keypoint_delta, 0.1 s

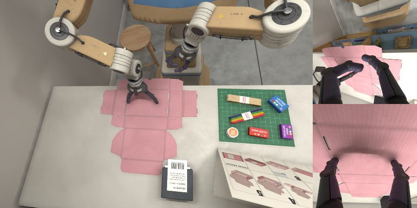R -185 757 292, -2 97 -26, 100 0 -7, 126, tips 0 -75 146, 0 75 146. L -4 682 419, -35 94 -7, 92 32 -23, 0, tips 0 0 146, 0 -11 108. Base. Camera 1573, -14 93 34, 99 15 0

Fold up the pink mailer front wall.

R499505501510502500494500501t500511504i500489504 L492514510496499492496497486t500500500i500500501 B500500500
